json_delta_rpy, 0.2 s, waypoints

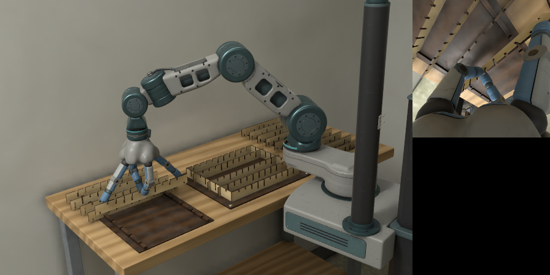R 520 357 71, 0 1 -100, -98 18 0, 0, tips 0 -7 156, 120 0 142, 0 9 156, -119 0 143. Base. Camera -581 1227 776, 64 -67 -37, -73 -68 -4

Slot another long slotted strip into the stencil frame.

{"arm": {"position": {"x": -2.6, "y": -15.9, "z": 8.8}, "rotation": {"roll": -0.5, "pitch": 0.5, "yaw": -8.0}, "thumb": {"thumb_x": 0.0, "thumb_y": 27.0, "thumb_z": -20.0}, "index": {"index_x": -7.0, "index_y": 0.0, "index_z": 5.0}, "middle": {"middle_x": 0.0, "middle_y": -40.2, "middle_z": -36.3}, "ring": {"ring_x": 7.0, "ring_y": 0.0, "ring_z": 5.0}}}
